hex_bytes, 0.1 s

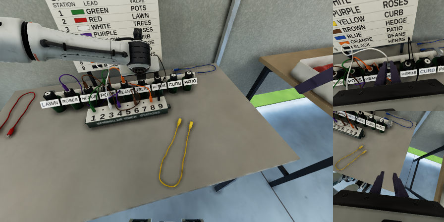R 368 227 278, -15 94 31, 90 0 43, 32. L -117 356 515, -17 69 70, 97 0 24, 12. Base. Head 0 50. Camera 496, 0 76 64, 100 0 0

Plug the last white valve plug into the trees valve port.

800800800800800800BF37E67F481D800800800FFF800800800800800
